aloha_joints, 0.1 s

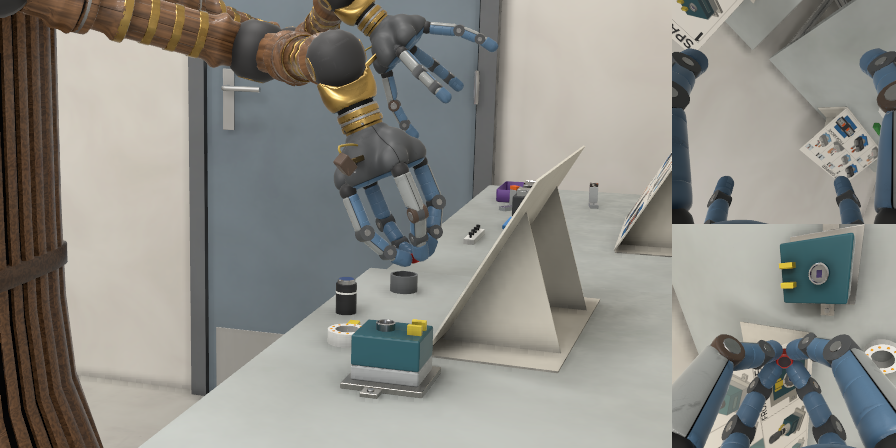R joints -45 76 92 106 126 79 -11, 774 -310 1012, 42 -3 -91, -56 78 -29, 13, tips 0 -16 178, 17 0 178, 0 17 178, -16 0 178. L joints 67 71 -81 135 -144 88 -119, 707 302 1188, 77 7 -64, -64 -3 -77, 195, tips 0 110 179, 110 0 179, 0 -110 179, -110 0 179. Torso joints 398. Camera 1080 -1786 1341, -27 94 -19, 96 28 2
[1.168, 1.245, -1.410, 2.355, -2.515, 1.541, -2.078, 1.00, 0.000, 0.110, 0.179, 0.110, 0.000, 0.179, 0.000, -0.110, 0.179, -0.110, 0.000, 0.179, -0.790, 1.319, 1.601, 1.852, 2.191, 1.372, -0.188, 0.07, 0.000, -0.016, 0.178, 0.017, 0.000, 0.178, 0.000, 0.017, 0.178, -0.016, 0.000, 0.178, 0.398]

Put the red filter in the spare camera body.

[1.170, 1.244, -1.412, 2.356, -2.517, 1.541, -2.077, 1.00, 0.000, 0.110, 0.179, 0.110, 0.000, 0.179, 0.000, -0.110, 0.179, -0.110, 0.000, 0.179, -0.618, 1.354, 1.531, 1.636, 1.914, 1.519, -0.108, 0.00, 0.000, -0.007, 0.173, 0.005, 0.000, 0.171, 0.000, 0.004, 0.171, -0.005, 0.000, 0.171, 0.399]
